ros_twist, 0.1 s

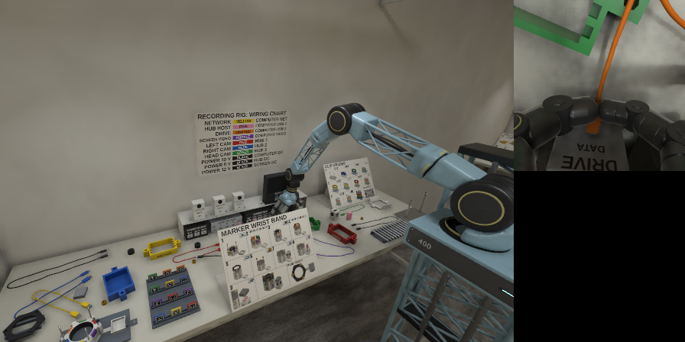R 121 -793 827, 2 -9 -100, 99 11 1, 0, tips 0 -13 160, 30 95 176, 0 7 161, -30 95 176. Base. Camera 896 219 1636, -44 -81 -39, -88 46 5

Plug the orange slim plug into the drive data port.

twist: {linear: {x: -0.006, y: 0.002, z: -0.006}, angular: {x: 0.00, y: 0.00, z: 0.00}}
gripper: {position: 0.000}
thumb: {thumb_x: 0.000, thumb_y: 0.000, thumb_z: 0.000}
index: {index_x: 0.000, index_y: 0.000, index_z: 0.000}
middle: {middle_x: 0.000, middle_y: 0.000, middle_z: 0.000}
ring: {ring_x: 0.000, ring_y: 0.000, ring_z: 0.000}
cmd_vel: {linear: {x: 0.000, y: 0.000}, angular: {z: 0.00}}
